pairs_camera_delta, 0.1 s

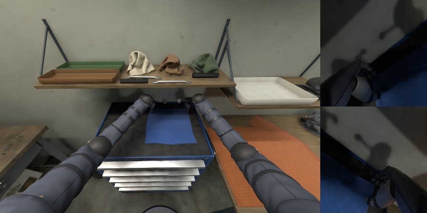R 197 16 804, 0 67 75, 0 -75 67, 42, tips 15 19 124, 21 75 125, 4 75 125, -12 76 122, -27 78 109. L -60 19 803, 0 67 74, -1 74 -67, 42, tips 15 -19 124, 21 -75 125, 4 -75 125, -12 -76 122, -28 -78 109. Base. Head 0 41. Camera 1534, 0 -75 -66

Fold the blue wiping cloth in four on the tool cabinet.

R: position x=+0 y=-3 z=+2 rotation rx=+0.3 ry=+0.1 rz=+0.1 grip=+1 thumb thumb_x=+0 thumb_y=+0 thumb_z=+0 index index_x=+0 index_y=+0 index_z=+0 ring ring_x=+0 ring_y=+0 ring_z=+0 little little_x=+0 little_y=+0 little_z=+0 | L: position x=+1 y=-3 z=+2 rotation rx=+0.3 ry=+0.0 rz=-0.2 grip=+1 thumb thumb_x=+0 thumb_y=+0 thumb_z=+0 index index_x=+0 index_y=+0 index_z=+0 ring ring_x=+0 ring_y=+0 ring_z=+0 little little_x=+0 little_y=+0 little_z=+0
